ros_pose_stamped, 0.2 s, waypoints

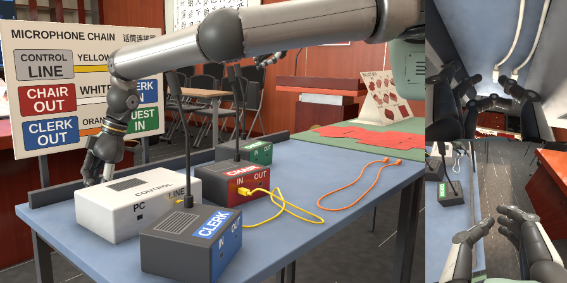R 704 -343 1102, 36 72 -59, 93 -29 22, 4, tips 0 -12 145, 23 10 147, 0 10 147, -23 10 147. L 690 498 816, 20 28 -94, -95 29 -11, 29, tips 0 13 145, 23 -69 147, 0 -33 146, -23 19 112. Base. Camera -43 1038 1135, 57 -79 -22, -81 -58 0
right_pose: {position: {x: 0.7042, y: -0.3429, z: 1.1019}, orientation: {x: -0.686, y: -0.569, z: -0.415, w: 0.182}}
right_gripper: {position: 0.0042}
right_thumb: {thumb_x: 0.0000, thumb_y: -0.0119, thumb_z: 0.1450}
right_index: {index_x: 0.0230, index_y: 0.0099, index_z: 0.1468}
right_middle: {middle_x: 0.0000, middle_y: 0.0100, middle_z: 0.1468}
right_ring: {ring_x: -0.0230, ring_y: 0.0099, ring_z: 0.1468}
left_pose: {position: {x: 0.6896, y: 0.4979, z: 0.8165}, orientation: {x: -0.594, y: 0.786, z: 0.051, w: 0.164}}
left_gripper: {position: 0.0289}
left_thumb: {thumb_x: 0.0000, thumb_y: 0.0131, thumb_z: 0.1450}
left_index: {index_x: 0.0230, index_y: -0.0692, index_z: 0.1469}
left_middle: {middle_x: 0.0000, middle_y: -0.0335, middle_z: 0.1463}
left_ring: {ring_x: -0.0230, ring_y: 0.0193, ring_z: 0.1122}
base: {forward: 0.0000, left: 0.0000, turn_left: 0.000}

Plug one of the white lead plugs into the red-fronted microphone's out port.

right_pose: {position: {x: 0.7040, y: -0.3427, z: 1.1018}, orientation: {x: -0.686, y: -0.569, z: -0.415, w: 0.182}}
right_gripper: {position: 0.0048}
right_thumb: {thumb_x: 0.0000, thumb_y: -0.0126, thumb_z: 0.1452}
right_index: {index_x: 0.0230, index_y: 0.0102, index_z: 0.1469}
right_middle: {middle_x: 0.0000, middle_y: 0.0102, middle_z: 0.1469}
right_ring: {ring_x: -0.0230, ring_y: 0.0102, ring_z: 0.1469}
left_pose: {position: {x: 0.6884, y: 0.4973, z: 0.8001}, orientation: {x: -0.591, y: 0.789, z: 0.048, w: 0.161}}
left_gripper: {position: 0.0284}
left_thumb: {thumb_x: 0.0000, thumb_y: 0.0133, thumb_z: 0.1449}
left_index: {index_x: 0.0230, index_y: -0.0688, index_z: 0.1470}
left_middle: {middle_x: 0.0000, middle_y: -0.0331, middle_z: 0.1463}
left_ring: {ring_x: -0.0230, ring_y: 0.0190, ring_z: 0.1119}
